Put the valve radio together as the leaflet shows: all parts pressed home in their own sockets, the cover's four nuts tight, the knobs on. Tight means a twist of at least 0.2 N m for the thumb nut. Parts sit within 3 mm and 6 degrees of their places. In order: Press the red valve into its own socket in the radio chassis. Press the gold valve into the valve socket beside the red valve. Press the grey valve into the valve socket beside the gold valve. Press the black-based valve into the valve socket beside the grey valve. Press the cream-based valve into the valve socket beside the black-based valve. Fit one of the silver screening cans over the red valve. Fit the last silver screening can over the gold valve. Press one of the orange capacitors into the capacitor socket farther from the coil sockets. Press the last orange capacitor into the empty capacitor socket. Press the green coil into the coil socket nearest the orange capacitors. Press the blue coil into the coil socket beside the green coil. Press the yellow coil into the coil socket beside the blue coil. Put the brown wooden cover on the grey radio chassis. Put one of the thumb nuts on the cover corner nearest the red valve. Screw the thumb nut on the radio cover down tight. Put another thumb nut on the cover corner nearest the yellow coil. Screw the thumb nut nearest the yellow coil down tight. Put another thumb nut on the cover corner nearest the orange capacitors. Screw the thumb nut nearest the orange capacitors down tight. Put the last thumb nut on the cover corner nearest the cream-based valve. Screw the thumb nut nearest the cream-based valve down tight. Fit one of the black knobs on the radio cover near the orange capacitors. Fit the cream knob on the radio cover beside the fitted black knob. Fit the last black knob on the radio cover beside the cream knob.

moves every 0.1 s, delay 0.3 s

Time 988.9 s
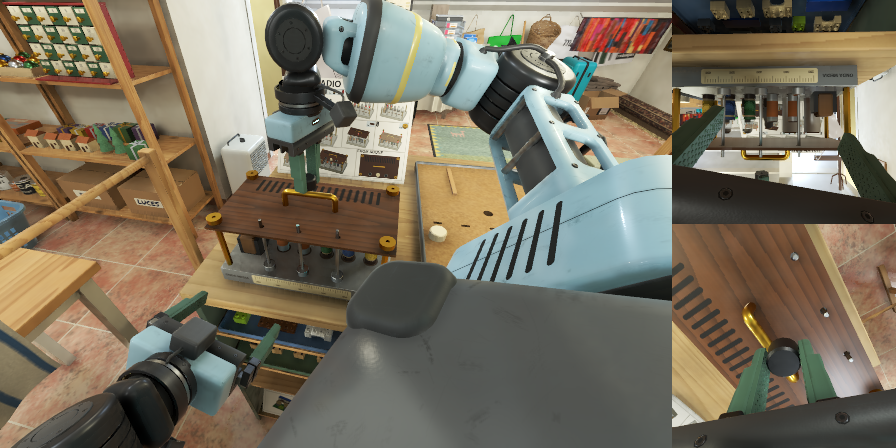C540 R486568355501600501449501414028e562529354 L465593309521545587408480532110e401561206 E445540

R480500491
R482500493
R484500494
R488500495
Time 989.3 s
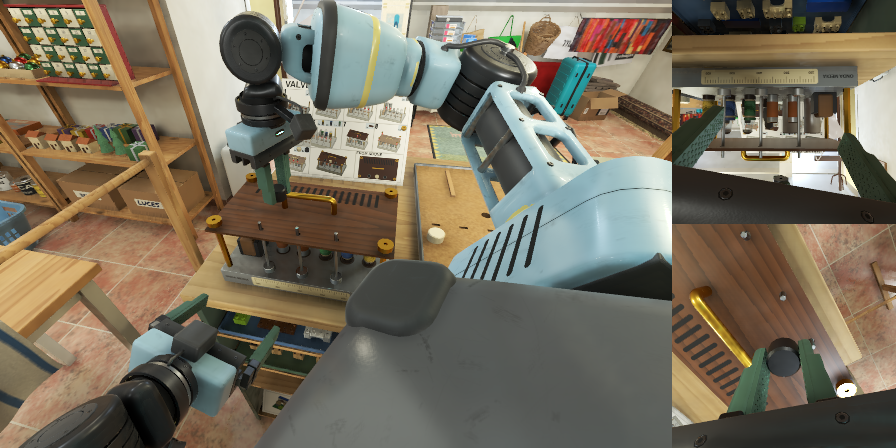C540 R474569350500600500449501414028e550527355 L464595309520545587408480532110e401561206 E445540

R492500496
R496499498
hold
hold
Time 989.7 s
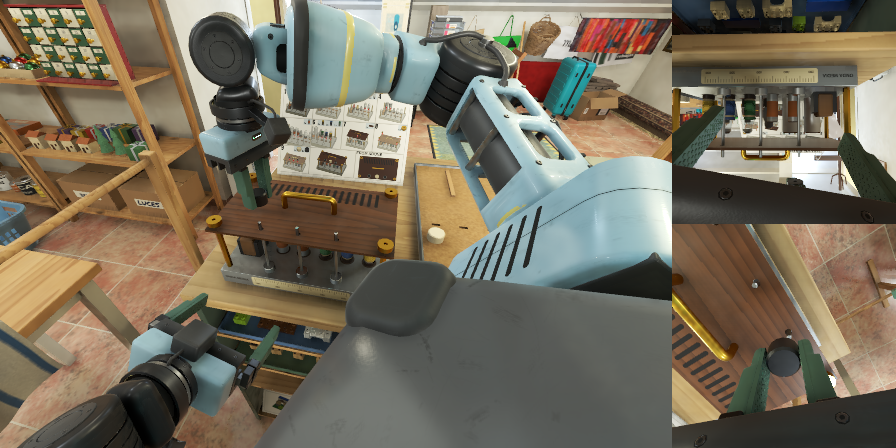C540 R468569347500600501449501414028e543525355 L464594309520545587408480532110e401561206 E445540

R500500500
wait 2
R500504500
R501507500
R501509500
R500510500
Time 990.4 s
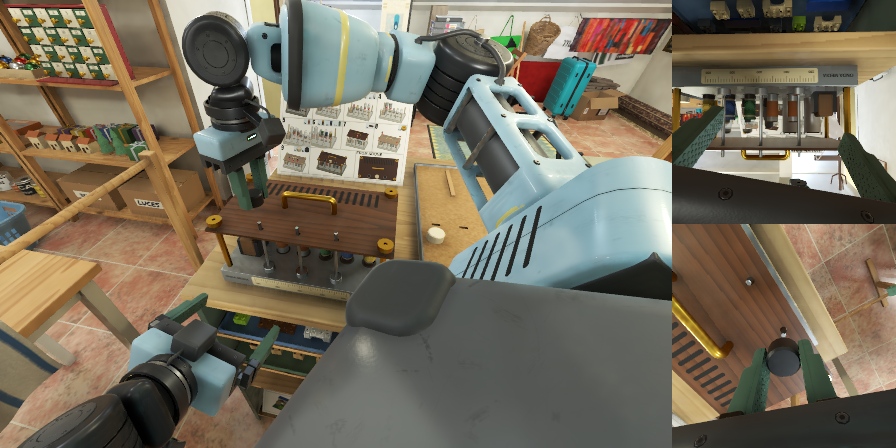C540 R466569347500600501449500414028e542525355 L464594309520545587408480532110e401561206 E445540

R500511500e500508502
R500512499
R500511500
R499510501
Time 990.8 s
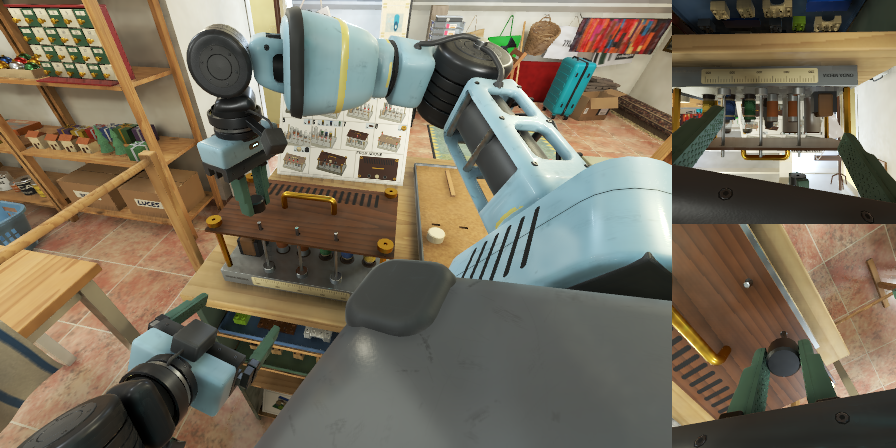C540 R467573346500600501449500414028e543526355 L464594309520545587408480532110e401561206 E445540

R499507501
R500505501
R500503501
hold
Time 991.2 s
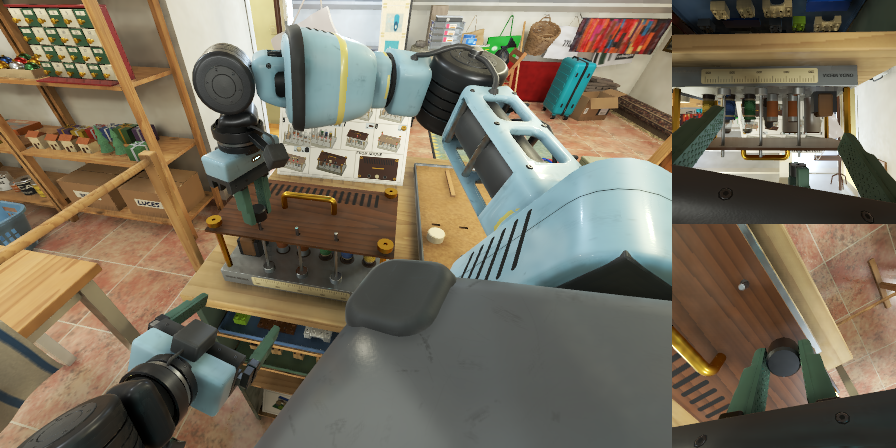C540 R467578347500600501449501414028e543529356 L464594309520545587408480532110e401561206 E445540

hold
hold
hold
R500501500
R499502499
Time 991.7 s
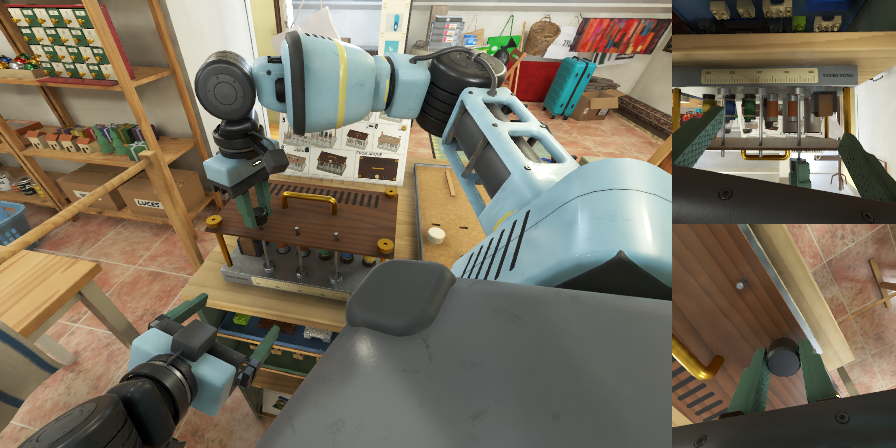C540 R466579347500600501449501414028e543529356 L464595309520545587408480532110e401561206 E445540

hold
R500502500
hold
R500501500
hold
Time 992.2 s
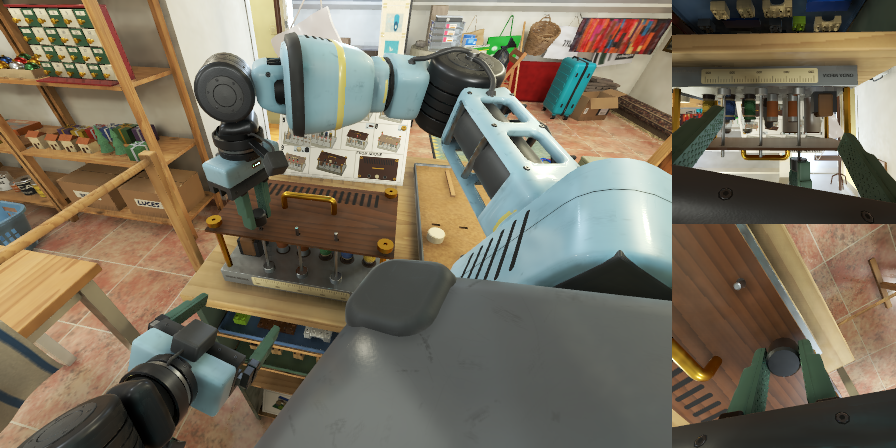C540 R466580347500600501449501414028e542529356 L464595309520545587408480532110e401561206 E445540

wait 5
R500501500
R500502500
R500502500
R500502500
hold
R500503500
hold
R500500500
hold
hold
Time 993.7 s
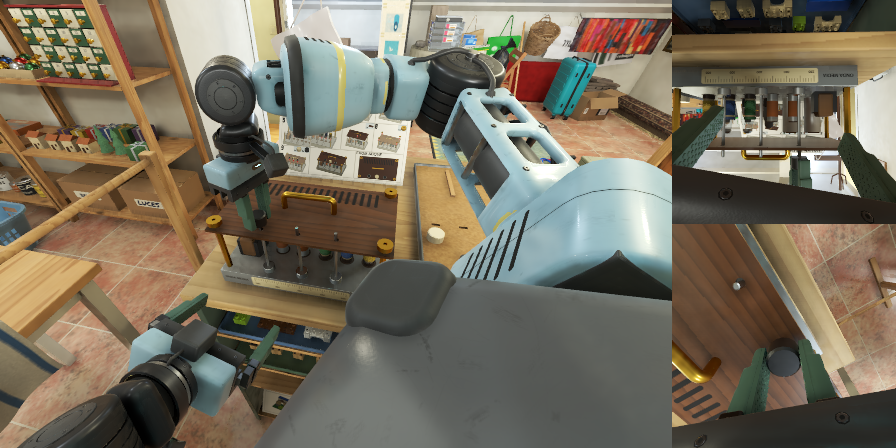C540 R466580347500600501449501414028e542529356 L464595310520545587408480532110e401561206 E445540

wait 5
R500500501
hold
hold
hold
R500501500
R500502500
R500504500
R500504500
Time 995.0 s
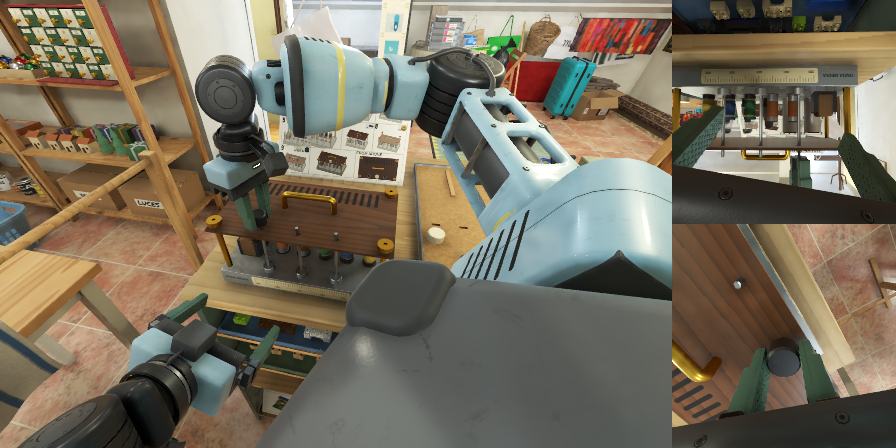C540 R466580347500600501449500414028e543529356 L464594309520545587408480532110e401561206 E445540

R500504500
R500504500
R500504500
R500503500
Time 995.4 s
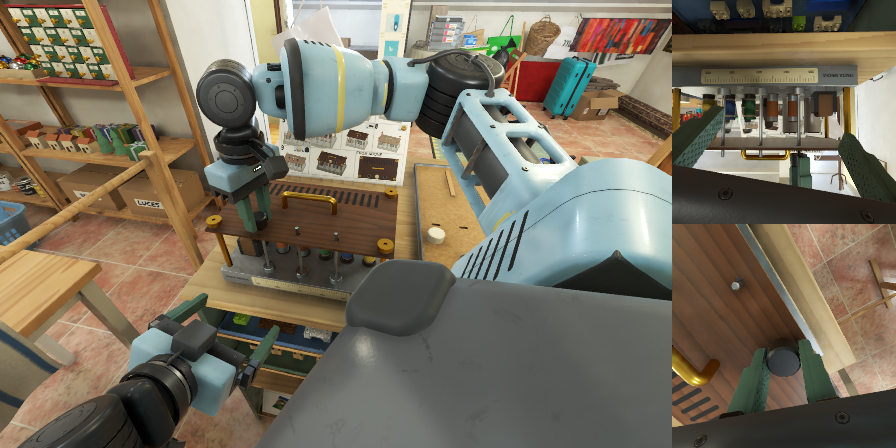C540 R466582347500600500449500414028e543530356 L464595309520545587408480532110e401561206 E445540

R500503500
R500504500
R500504500
R500505500
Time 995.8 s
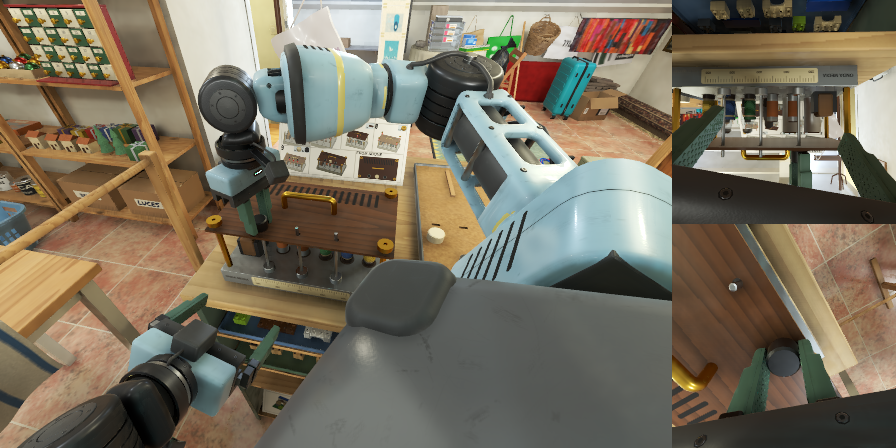C540 R466583347500600501449501414028e543530356 L464595309520545587408480532110e401561206 E445540

R500506500
hold
R500507500499500499500
hold
R500508500
hold
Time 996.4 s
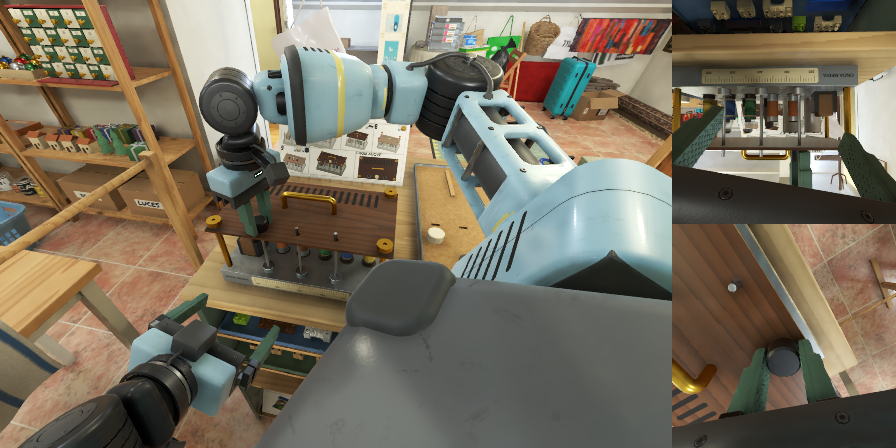C540 R466584347500600501449500414028e542530356 L464595310520545587408480532110e401561206 E445540

R499501501500500500500
hold
hold
R499501501
hold
R500500500
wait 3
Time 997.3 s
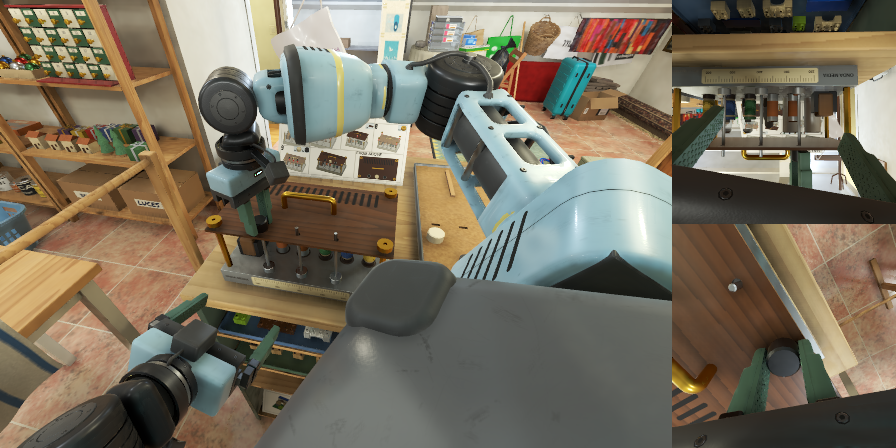C540 R466584347500600500449500414028e542530356 L464594310520545587408480532110e401561206 E445540

R499500501500500500516
hold
R500500500
hold
hold
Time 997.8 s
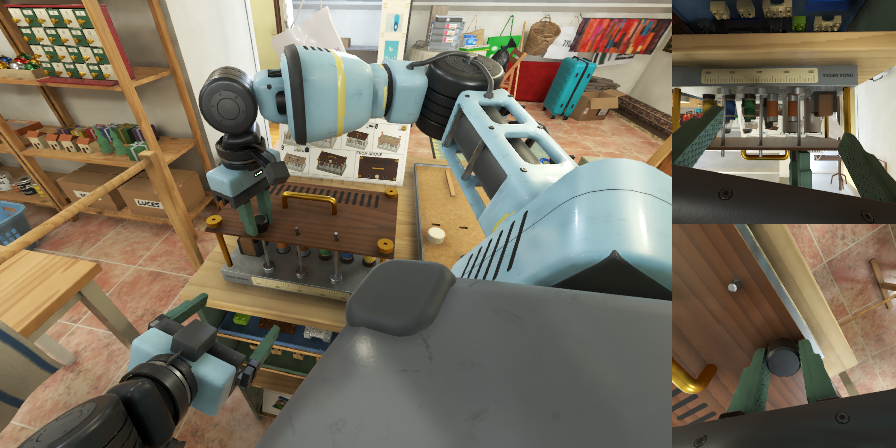C540 R466584347500600500449500414032e543530356 L464594309520545587408480532110e401561206 E445540

hold
R500495500
R499489500
R499483499
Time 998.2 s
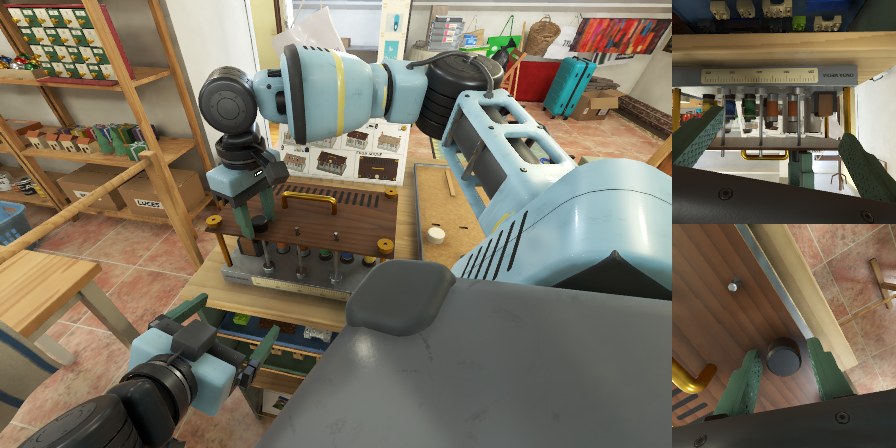C540 R466584347500600500449500414044e543530356 L464594309520545587408480532110e401561206 E445540

R501479499
R504477500
R510478502
R520486506
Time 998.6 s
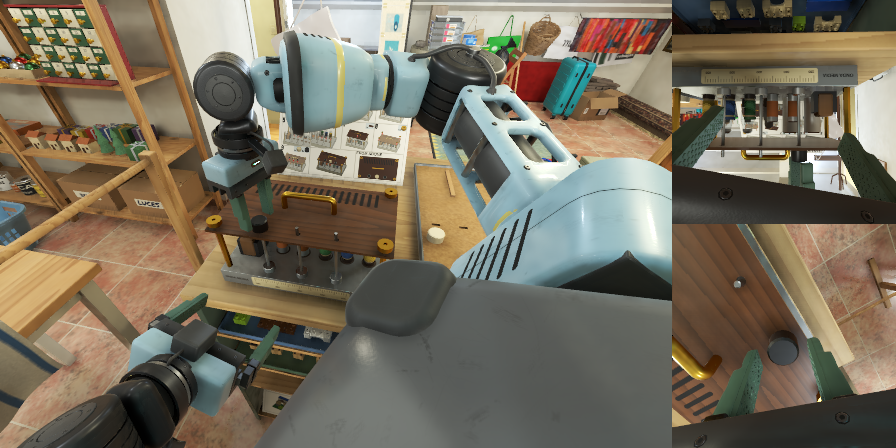C540 R466578347500600500449500414044e542528356 L464594309520545587408480532110e401561206 E445540

R528495509500499500500e527507502
R534500511500498500500
R537500513500496500514
R541501515500495499500
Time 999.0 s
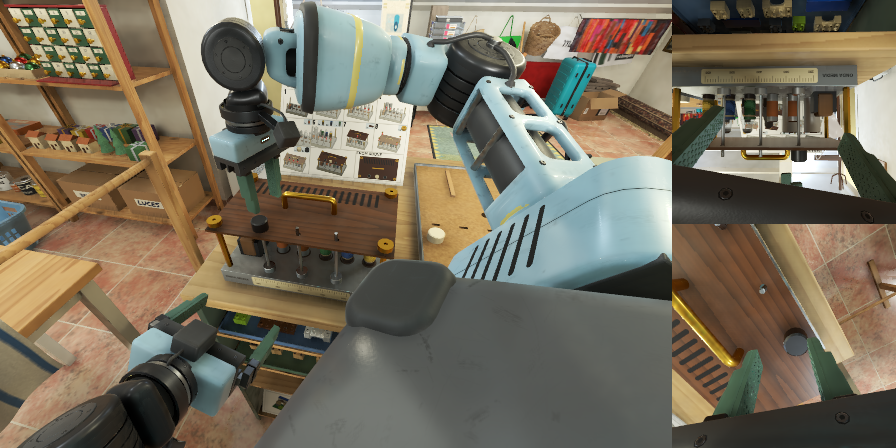C540 R472571349500600500450500414044e547526355 L464595309521545587408480532110e401561206 E445540

R544500517500495499500
R547502517500495500500e542520492
R549502517500495500500
R549503516500495499500
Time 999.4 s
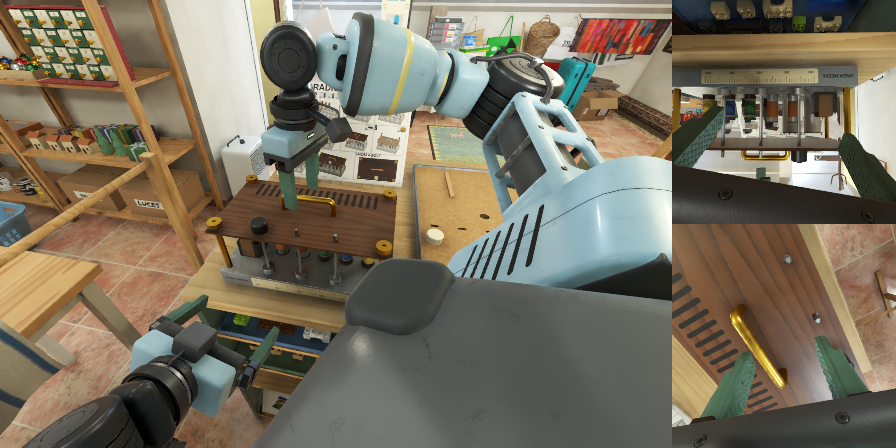C540 R493570353500600500455500411058e566529353 L469594308521545587408480533110e405560204 E445540

R548502515500495500500
R549505515500495499500
R550506515500495499500 L500501500
R549508515500495500500e532521480
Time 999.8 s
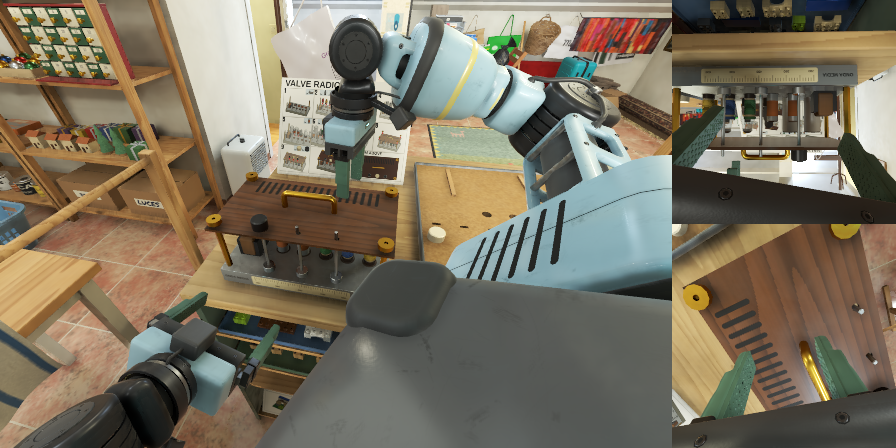C540 R509571362500600500462500408058e580538350 L465594309520545587408480532110e401561205 E445540

R548510515500495500500
R546512512500495499500
R545515508500495499500e524519477
R541515507500496500500e524512476
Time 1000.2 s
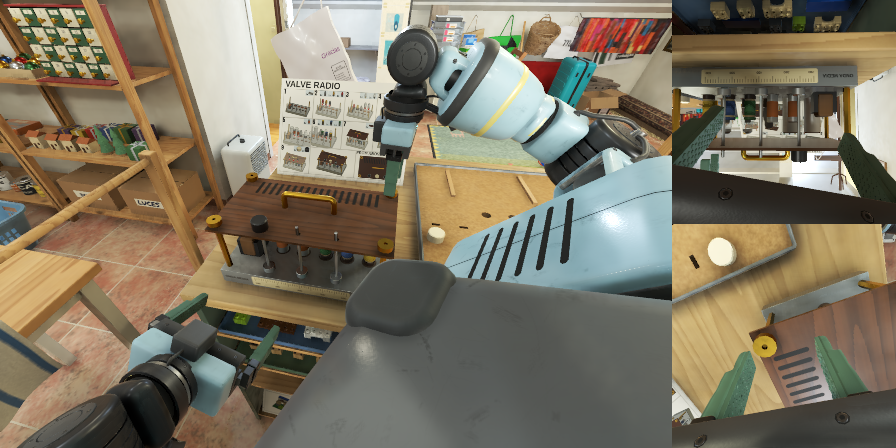C540 R530575368499600500469500405058e595549343 L464594309520545587408479532110e401561205 E445540

R537517508500497500500e523504477
R530520508501498499500e518500480
R523522507
R515525506
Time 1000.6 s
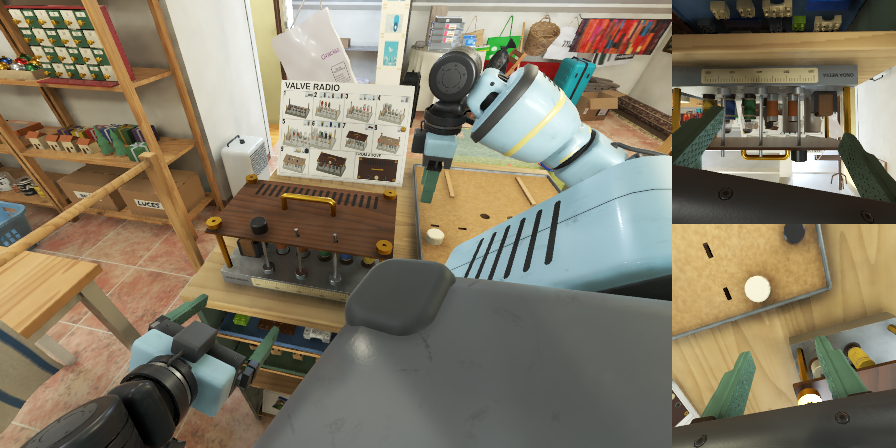C540 R553580371499600500475499403058e610555331 L469593308521545587408480533110e405560204 E445540

R510530504
R506525503500500500500
R504522502e504500495
R502519501
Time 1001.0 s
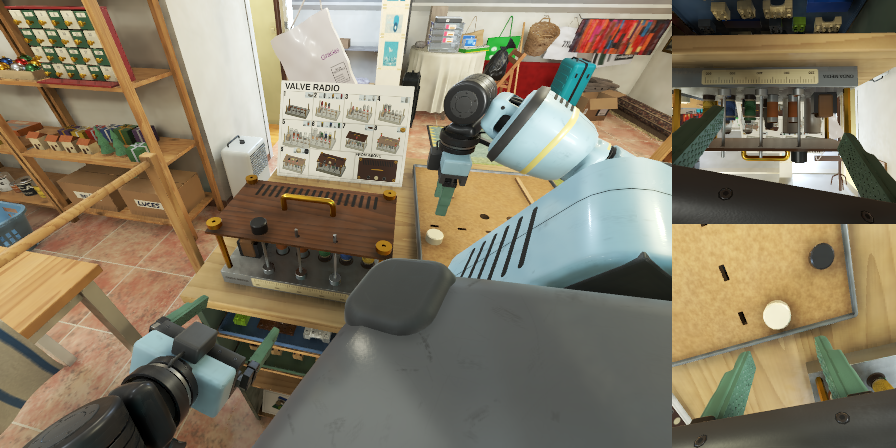C540 R562591374500600500476500403058e616557324 L468594308521545587408480533110e405560204 E445540

R502515500
R501511500
R501509500
hold
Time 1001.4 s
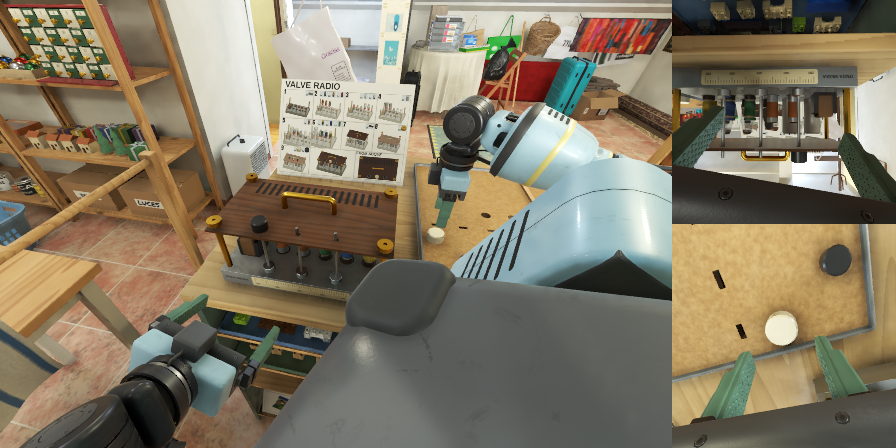C540 R564599374500600500476500403058e618556321 L469593308521545587408480533110e405559204 E445540

hold
R500500500
hold
hold
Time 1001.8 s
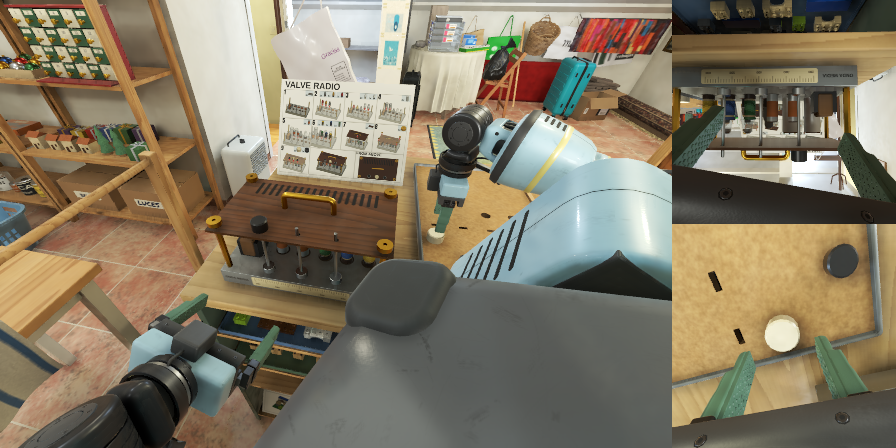C540 R565602374500600500476500403058e619557320 L469593308521545587408480533110e405559204 E445540

R501506501
R501513501
R500517500
R500518500
R500518501
R500517501
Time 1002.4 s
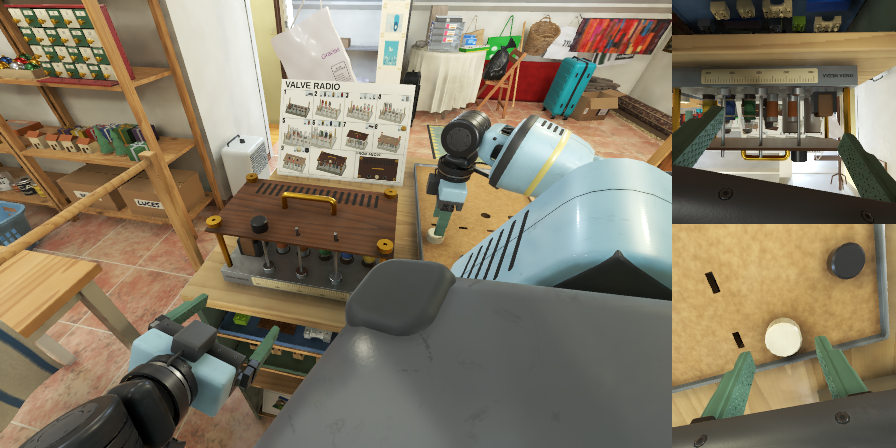C540 R565605374500600500476500403058e619557320 L469593308521545587408480533110e405559204 E445540

R500514501
R500510501
R500505500
hold
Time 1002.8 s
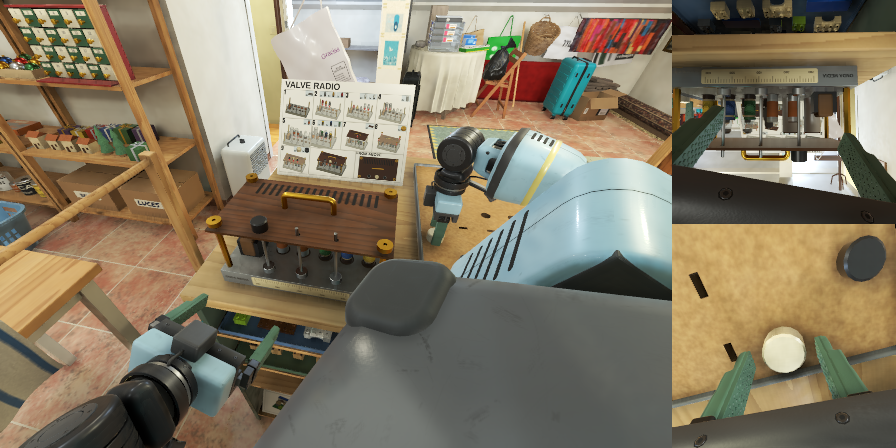C540 R565613375500600500476500403058e619558320 L469593308521545587408480533110e405559204 E445540

hold
hold
R500500500500500500492
hold
hold
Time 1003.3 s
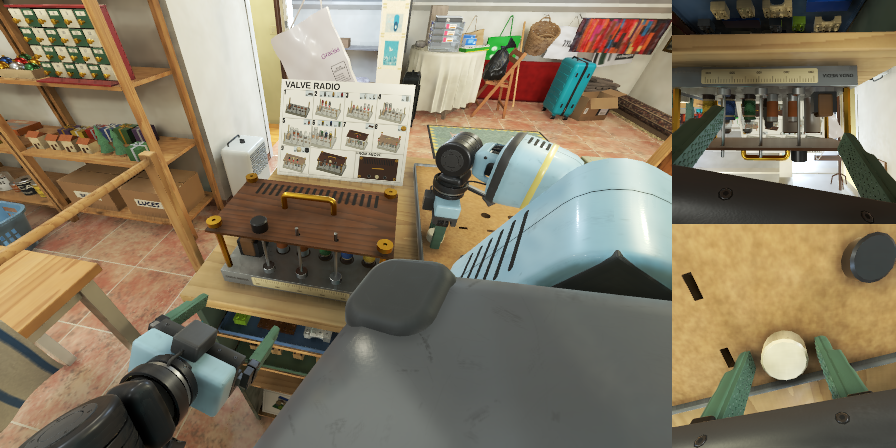C540 R565615375500600500476500403058e619558320 L469593308521545587408480533110e405559204 E445540

R500500500500500500492
hold
R500500500500500500492
hold
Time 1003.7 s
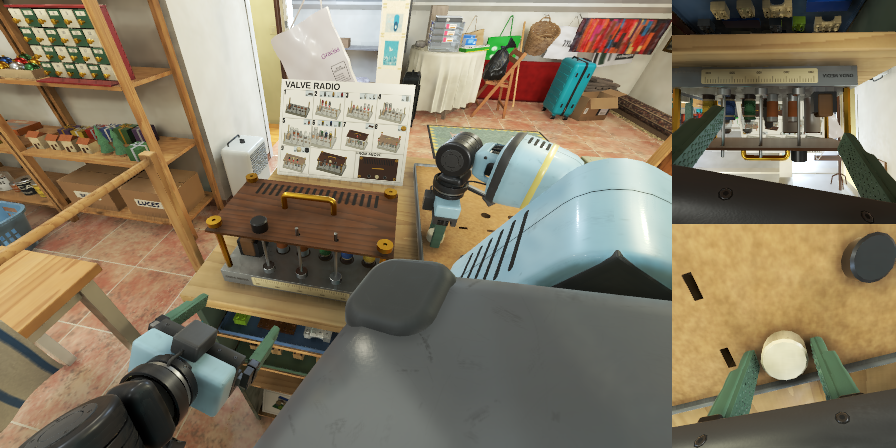C540 R565615375500600500476500403043e619558320 L469593308521545587408480533110e405559204 E445540

R500500500500500500492
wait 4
R501494500
R501488500
R500484501e500495501
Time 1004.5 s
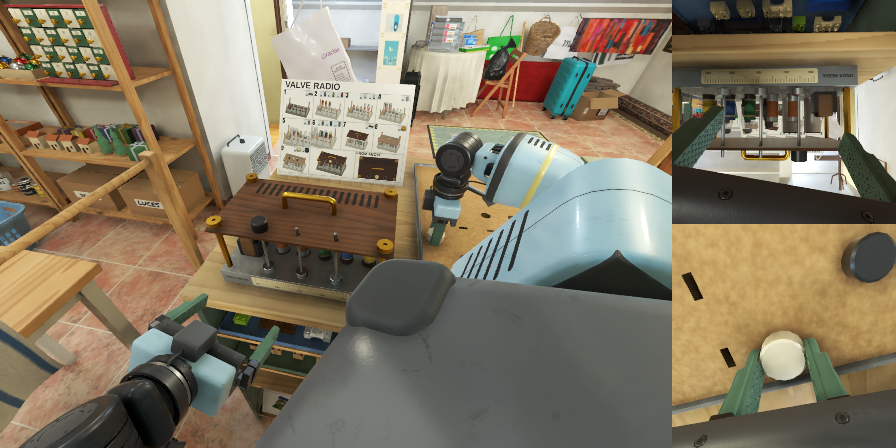C540 R565615375500600500476500403038e619558320 L469593308521545587408480533110e405559204 E445540

R500481501
R500478500
R500476500
R500471501
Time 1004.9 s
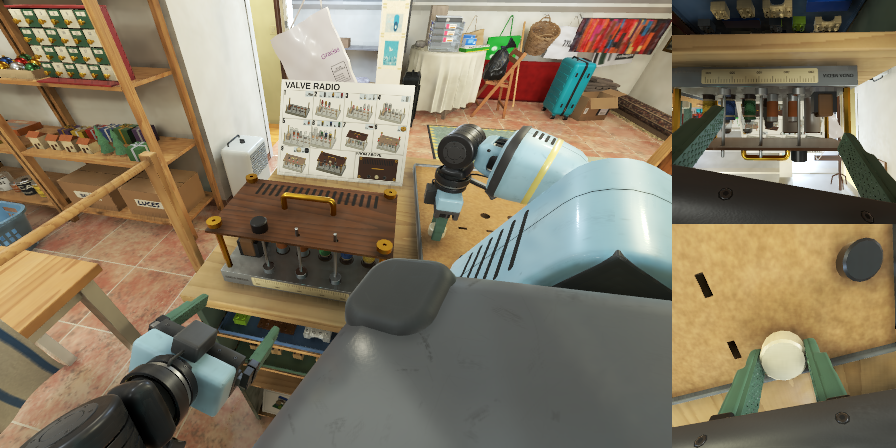C540 R565610375500600501476501403038e619558320 L469593308521545587408480533110e405560204 E445540

R499467501500501500500
R497464499500503500500
R494462497499504500500
R484464492499505500500
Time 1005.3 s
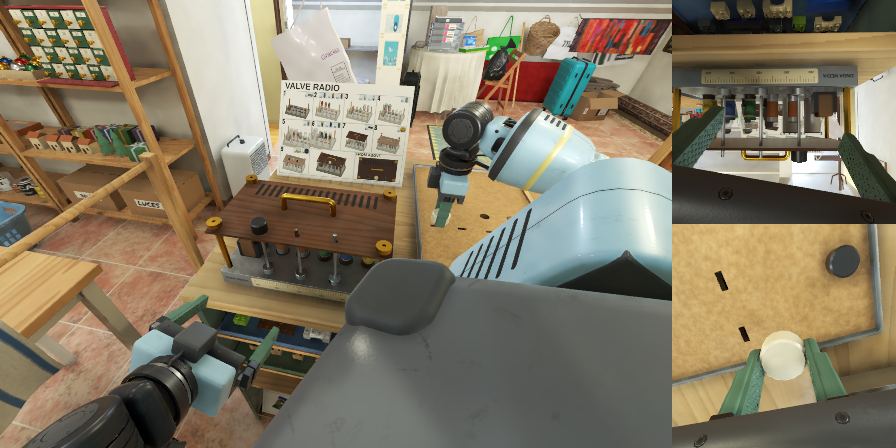C540 R565599375500600501476501403038e618558321 L468594308521545587408480533110e405560204 E445540

R473469488500506499500
R463476484500506499500
R457483482500506500500
R455487480500506500500
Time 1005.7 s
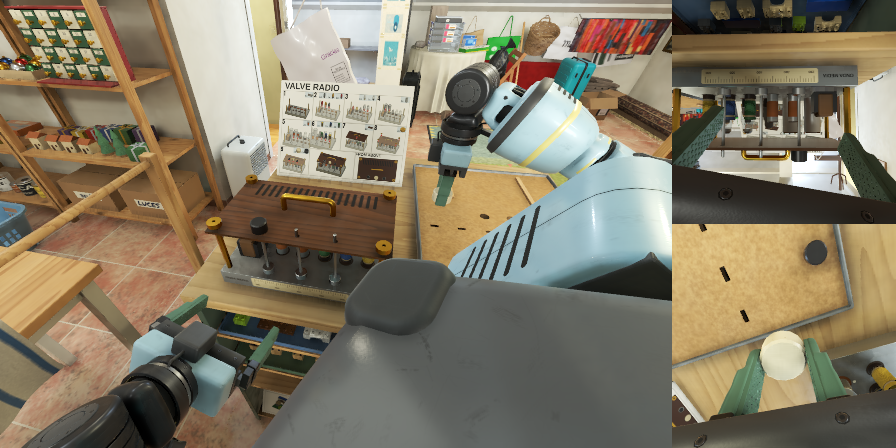C540 R560583373500600500470500405038e615556325 L468594308521545587408480533110e405560204 E445540

R455488478499506501500
R454489477499505501500
R453491477500504501500
R454492477
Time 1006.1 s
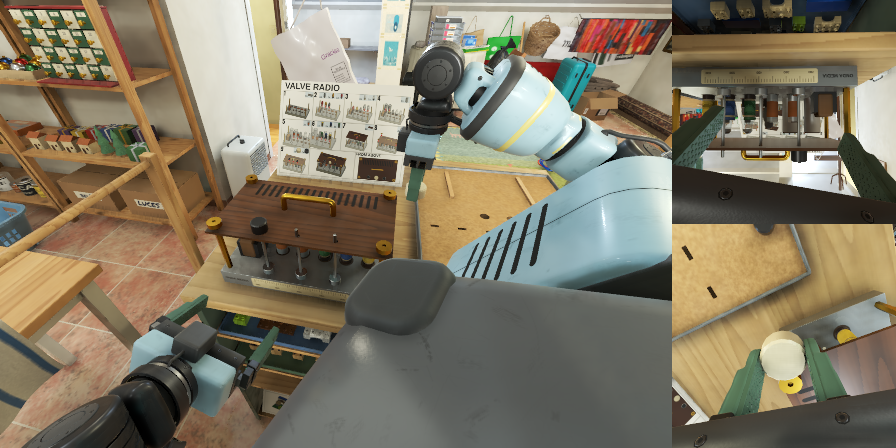C540 R542576365501600501461501408038e607551334 L468594308521545587408480533110e405560204 E445540

R455494478499501500500e467485520
R458496479
R460498480e466488515
R463498483 Le500498500
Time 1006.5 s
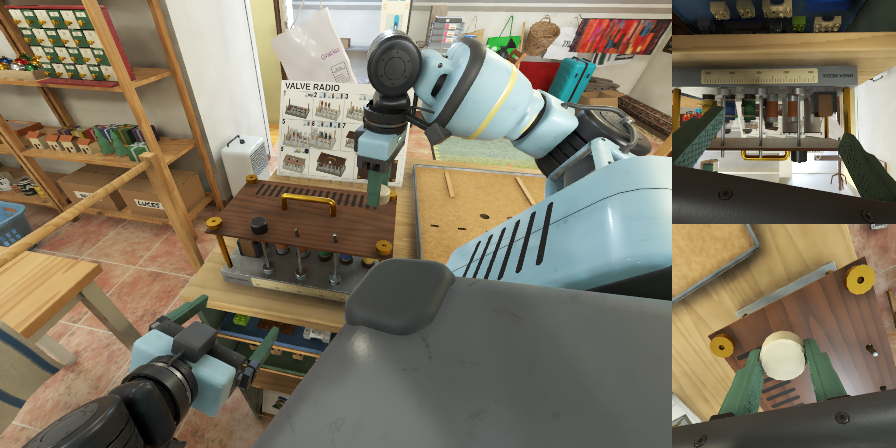C540 R522572355500600501457501410038e596543343 L468594308521545587408480533110e405560204 E445540

R466501486e469491511
R469500489
R473505491
R475500494
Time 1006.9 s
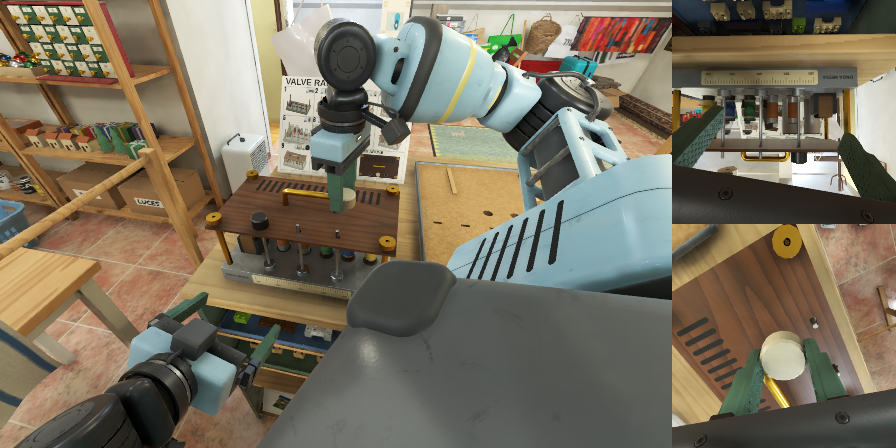C540 R502570348501600500457500410038e577536351 L465592309520545587408479532110e401560205 E445540

R479502496
R482502497
R485502498e485500503
R488501499
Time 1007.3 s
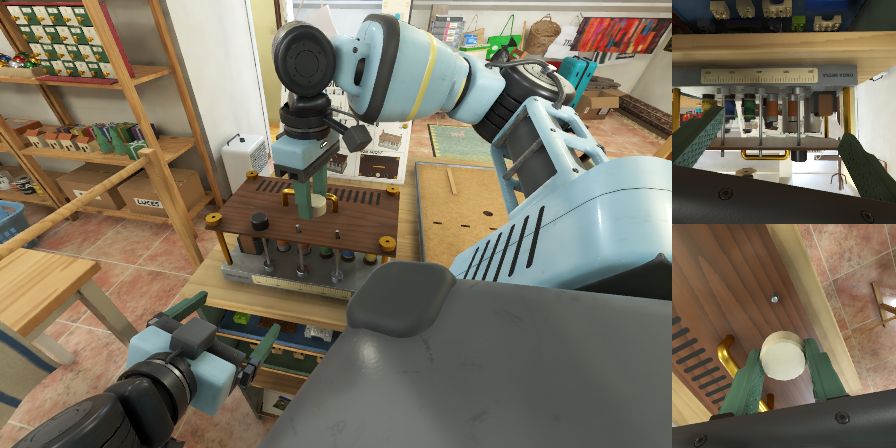C540 R490572344501600500457500410038e566534354 L465593309521545587408480532110e401561206 E445540

R492501500
R496501500
hold
hold
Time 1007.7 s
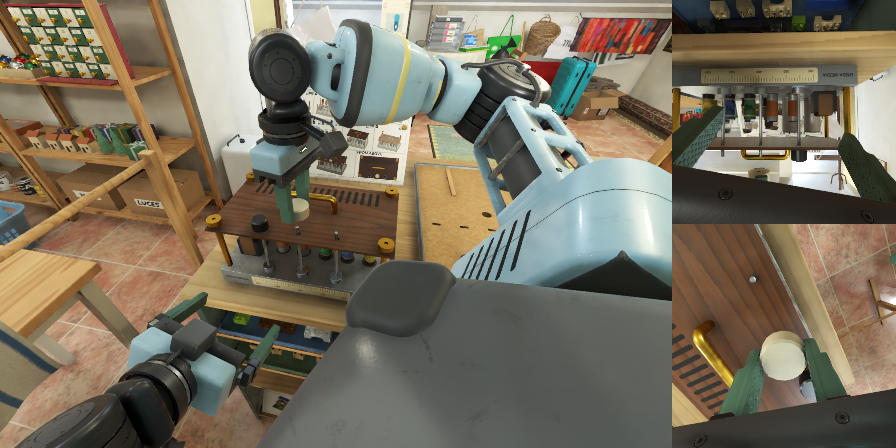C540 R484573344501600500457500410038e558533356 L465594309520545587408480532110e401561206 E445540

R500499500
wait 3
R500503500
R500506500
R501508499
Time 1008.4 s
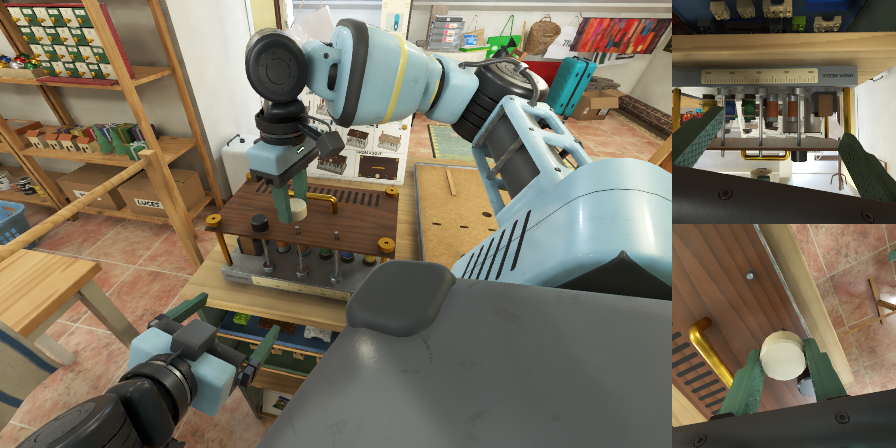C540 R483573344500600500457500410038e557533356 L465594309520545587408480532110e401561206 E445540

R501508499
R501508500
R501508501
R501507501e503498499
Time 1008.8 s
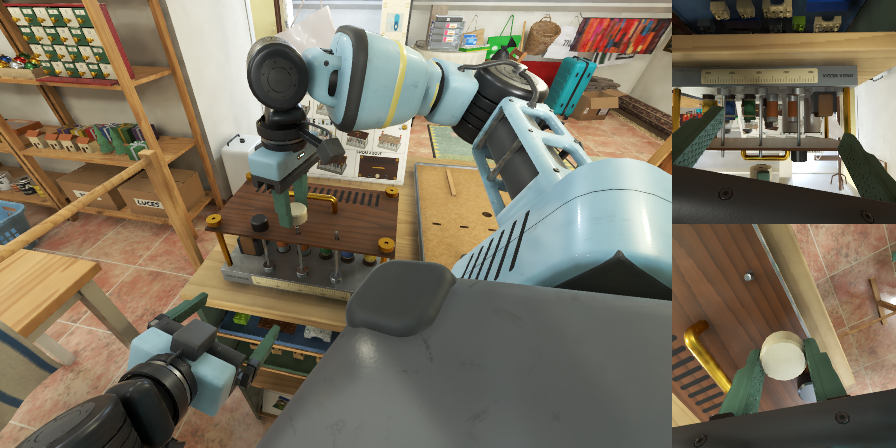C540 R483575343500600500457500410038e558533356 L465594309520545587408480532110e401561206 E445540

R500505500
R500502499
hold
hold
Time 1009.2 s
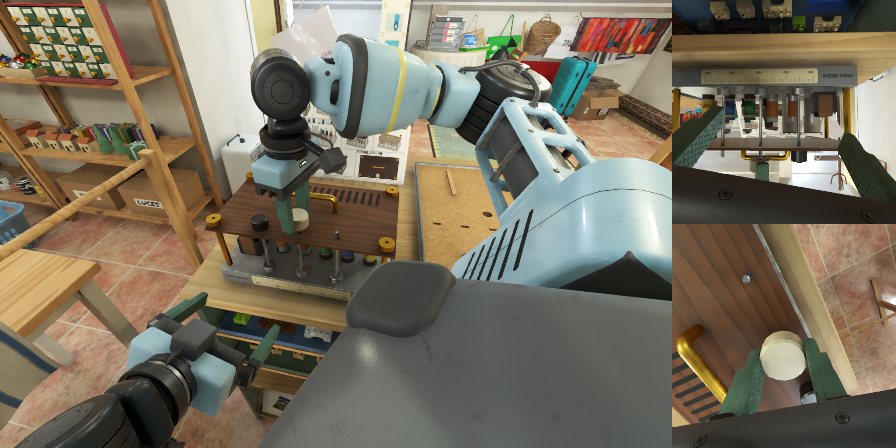C540 R484578344501600500457500410038e559533356 L465594309520545587408480532110e401560205 E445540

hold
hold
R500501500
R500502500
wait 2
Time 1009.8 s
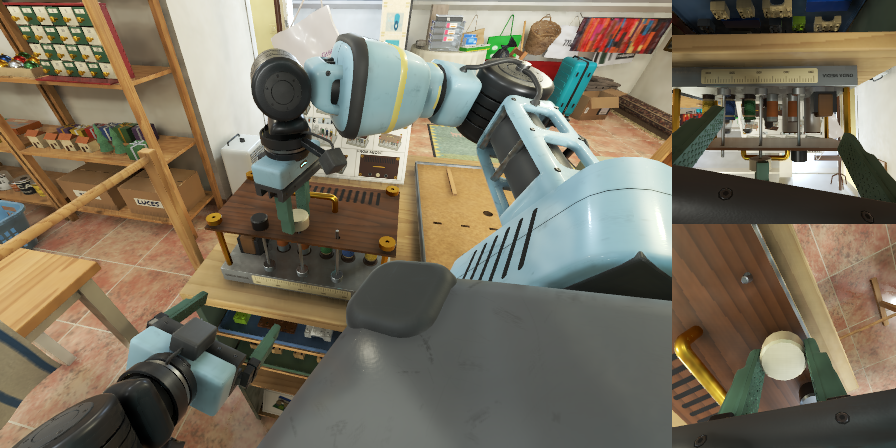C540 R484579343500600500457500410038e559533355 L465594309521545587408480533110e401561206 E445540

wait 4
R500501500
R500503500
R500504500
R500503500
R500502500
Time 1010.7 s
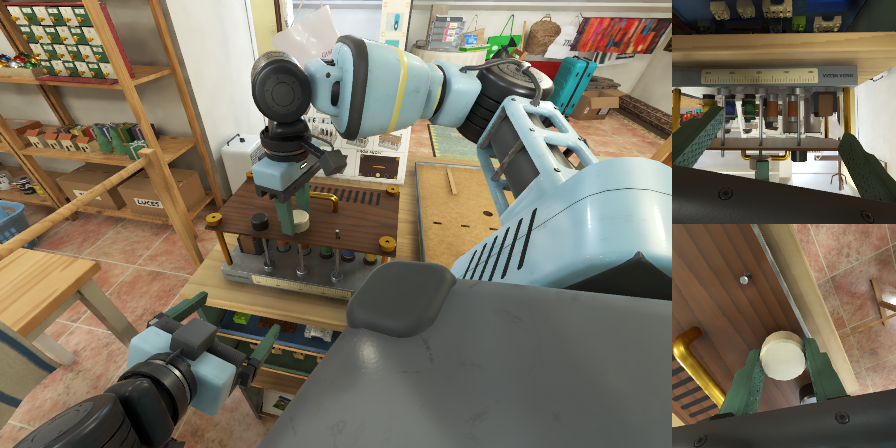C540 R484579343500600500457500410038e559533356 L465593309520545587408480532110e401560206 E445540

R500503500
R500504500
R500503500
R500503500
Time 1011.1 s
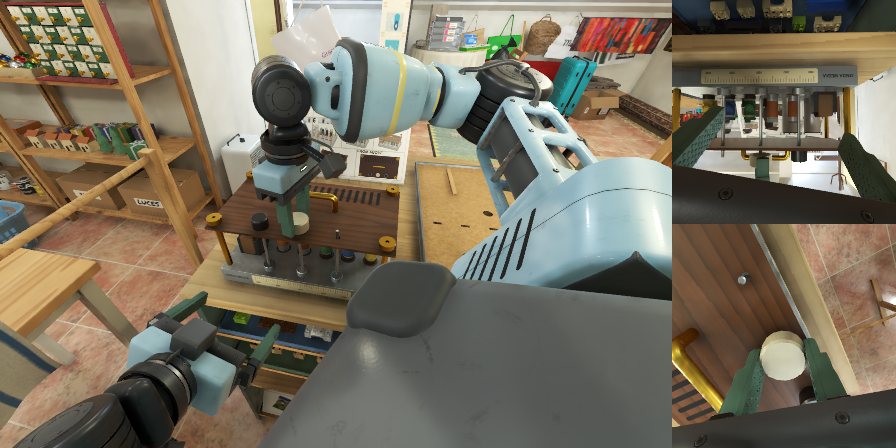C540 R484581343500600500457500410038e559534355 L465594309521545587408480533110e401561206 E445540

R500504500
R500504500
R500503500
R500504500
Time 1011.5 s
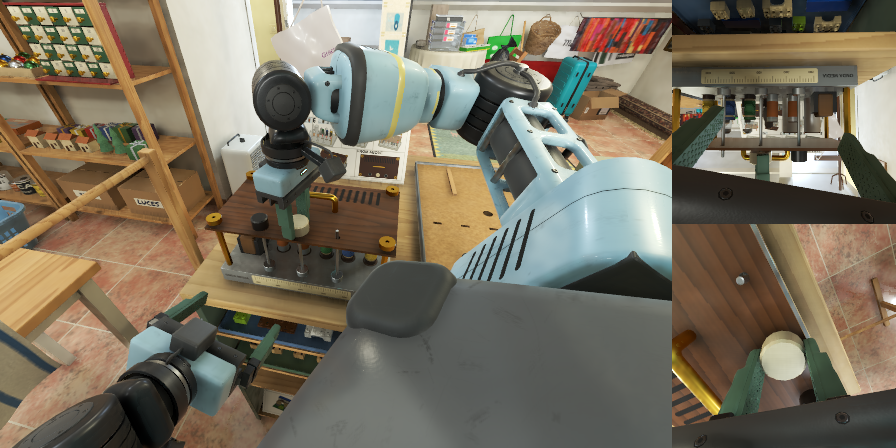C540 R484582343500600500457500410038e559534355 L465594309521545587408480533110e401561206 E445540

hold
R500505500
R500506500
hold
R500507500
R500508500
hold
R500500501
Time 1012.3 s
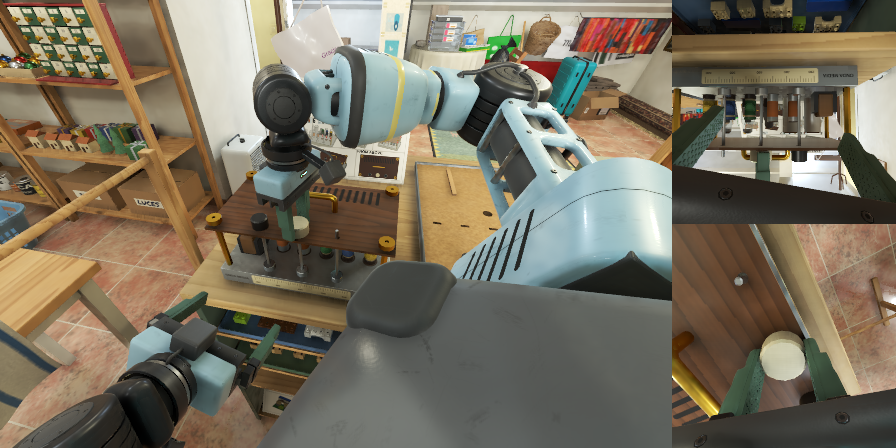C540 R483582343500600500457500410038e559534356 L465593309520545587408480532110e401560206 E445540

hold
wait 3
R500501501500500500516
hold
hold
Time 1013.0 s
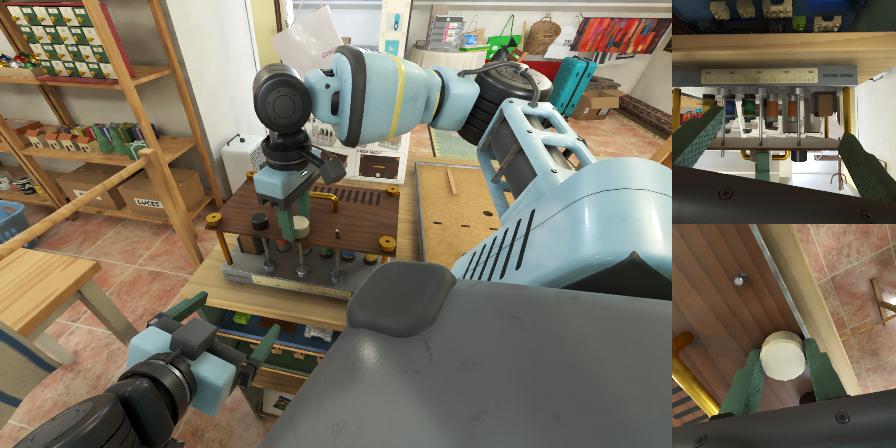C540 R483582343500600500457500410038e559533356 L465593309520545587408480532110e401560206 E445540

hold
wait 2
R499494499
R500487499
R500482499
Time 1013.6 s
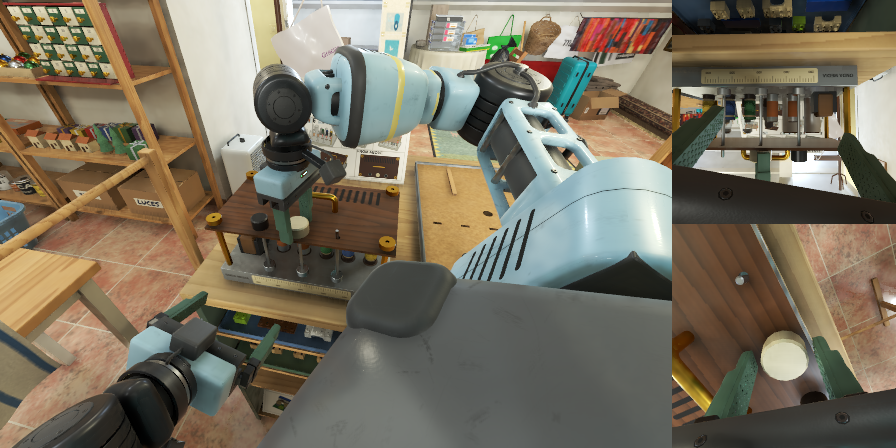C540 R484582344500600500457500410054e559533356 L465593309520545587408480532110e401560206 E445540

R502482499
R509485500
R518489501
R526496502
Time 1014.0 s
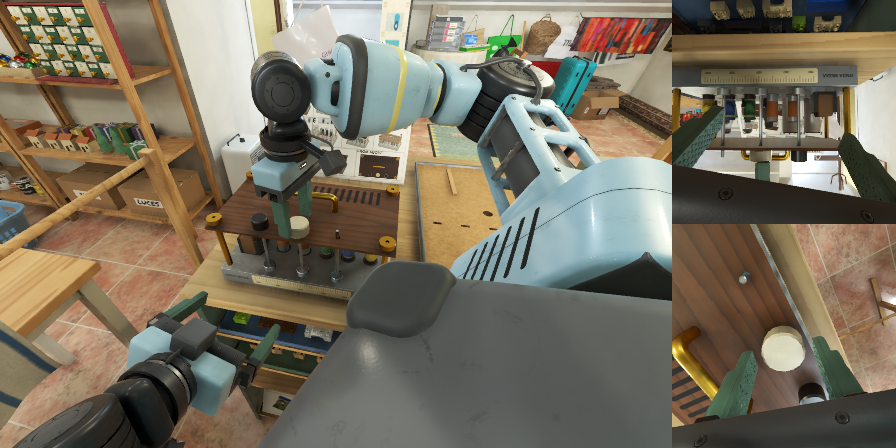C540 R483578343500600500457500410054e559532355 L465593309520545587408480532110e401560205 E445540

R531502503500501500500
R535503504500504500500
R538501504500507500500
R541501504500510500500
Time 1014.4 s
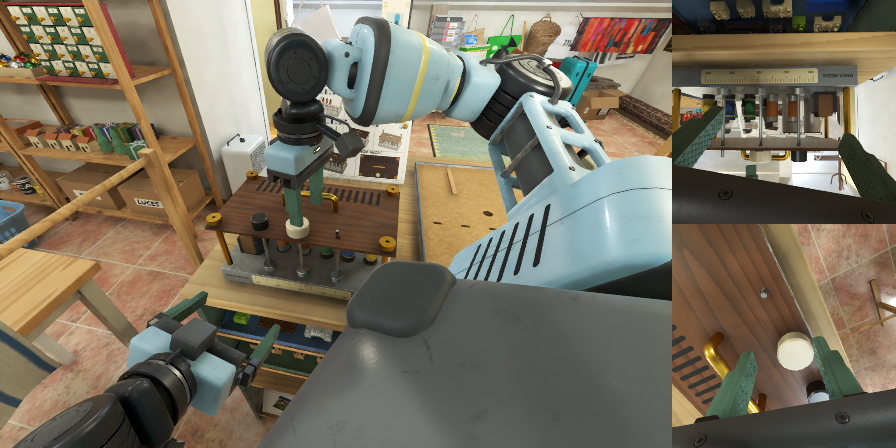C540 R490573344500600500457500410054e565532354 L465593309520545587408480532110e401560205 E445540

R543503505500512500492
R546504504500514499500
R548505503500515499493
R549506504500515500500e538526473
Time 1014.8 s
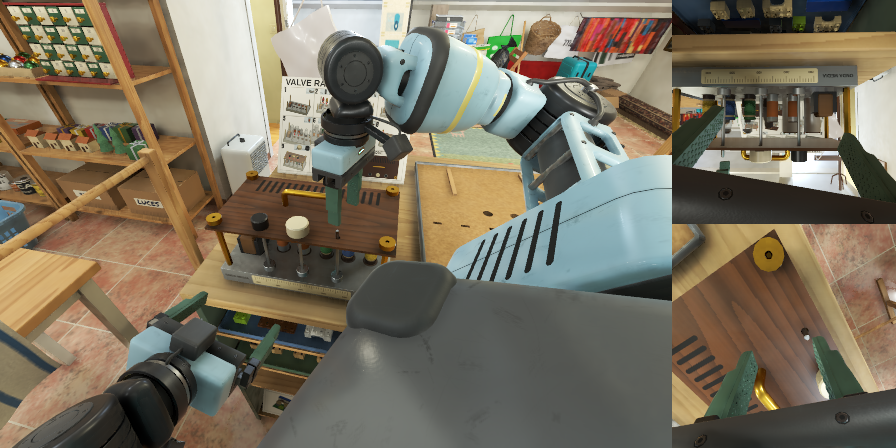C540 R507575345499600500448500414054e581539350 L465594309521545587408480533110e401561205 E445540

R549507506500515500500
R548509507500515499500e534521468
R546511508500515499500e533513465
R546511508500515499500e533503461
